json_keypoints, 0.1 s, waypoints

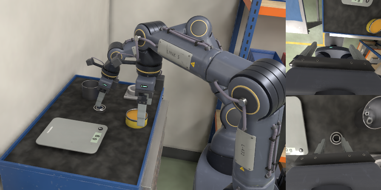R 594 -258 58, 28 2 -96, 8 -100 0, 51. L 367 52 235, 0 0 -100, 0 -100 0, 110. Camera 277 788 696, 12 -87 -48, -98 -17 7
{"right": {"points": [560.5, -261.1, 173.6, 591.0, -222.7, 58.5, 596.5, -293.8, 58.3]}, "left": {"points": [367.3, 51.6, 354.8, 367.0, -13.4, 234.8, 367.0, 116.6, 234.9]}}

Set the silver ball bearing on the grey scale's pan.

{"right": {"points": [560.5, -261.0, 173.4, 591.3, -227.7, 58.1, 596.0, -288.8, 58.0]}, "left": {"points": [367.1, 51.4, 354.8, 367.0, -13.6, 234.8, 367.0, 116.4, 234.8]}}
